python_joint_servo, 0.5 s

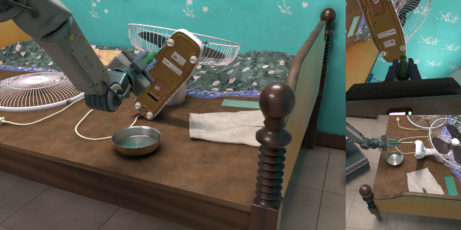R joints 7 39 33 113 -32 -60 46, 651 310 756, 68 72 14, -57 40 72, 23. Torso joints 157. Camera 390 -649 1007, 30 87 -39, 94 -33 -2
arm.servo_j([0.126, 0.676, 0.577, 1.981, -0.565, -1.054, 0.795])
arm.gripper.move(0.023)
torso.move(0.157)

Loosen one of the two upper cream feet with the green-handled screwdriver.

arm.servo_j([0.381, 0.838, 0.942, 1.980, -0.565, -0.912, 1.736])
arm.gripper.move(0.000)
